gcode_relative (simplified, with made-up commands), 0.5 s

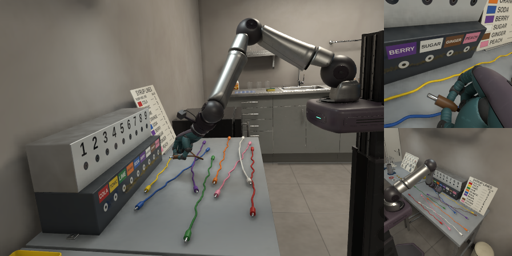R 657 42 72, 32 20 -93, 55 -84 1, 3, tips 19 34 106, 18 58 108, 6 45 63, -10 43 56, -22 41 51. Base. Camera 526 1064 416, 7 -97 -21, -100 -5 -7

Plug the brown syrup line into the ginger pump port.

G91 G1 X8.9 Y-48.9 Z-13.9 A1.3 B-1.5 C-20.5 S0.0
